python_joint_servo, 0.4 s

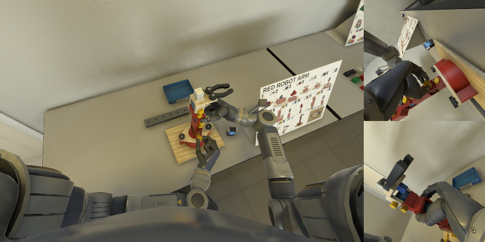R joints 78 18 -80 86 108 -76 -1, 399 -54 960, -41 91 1, 91 41 0, 42, tips 16 15 125, 24 72 126, 6 72 125, -10 43 56, -22 42 51. L joints -88 -5 4 88 -82 -67 6, 337 -70 845, 92 37 -15, -36 93 8, 10, tips 15 -34 124, 24 -59 126, 6 -59 124, -10 -43 56, -22 -42 51. Torso joints 596. Base. Head 2 61. Camera 97 1 1440, 48 2 -87, 3 -100 0
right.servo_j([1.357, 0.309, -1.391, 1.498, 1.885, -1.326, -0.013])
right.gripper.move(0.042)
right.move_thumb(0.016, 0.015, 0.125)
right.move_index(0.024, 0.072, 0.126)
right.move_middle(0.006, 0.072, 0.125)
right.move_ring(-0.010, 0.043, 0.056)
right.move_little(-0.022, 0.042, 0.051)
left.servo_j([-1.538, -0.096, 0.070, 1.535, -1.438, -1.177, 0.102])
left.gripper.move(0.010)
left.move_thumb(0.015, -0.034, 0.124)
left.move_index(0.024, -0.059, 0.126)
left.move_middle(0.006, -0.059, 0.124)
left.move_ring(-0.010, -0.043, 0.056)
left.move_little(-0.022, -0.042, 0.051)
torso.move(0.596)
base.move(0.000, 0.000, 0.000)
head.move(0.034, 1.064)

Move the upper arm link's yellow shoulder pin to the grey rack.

right.servo_j([1.356, 0.310, -1.391, 1.494, 1.880, -1.326, -0.013])
right.gripper.move(0.027)
right.move_thumb(0.018, 0.053, 0.113)
right.move_index(0.021, 0.052, 0.120)
right.move_middle(0.005, 0.053, 0.118)
right.move_ring(-0.010, 0.043, 0.055)
left.servo_j([-1.533, -0.153, 0.012, 1.750, -1.220, -1.342, -0.007])
left.gripper.move(0.000)
left.move_thumb(0.017, -0.050, 0.119)
left.move_index(0.022, -0.049, 0.122)
left.move_middle(0.006, -0.054, 0.122)
left.move_ring(-0.011, -0.043, 0.056)
left.move_little(-0.021, -0.041, 0.051)
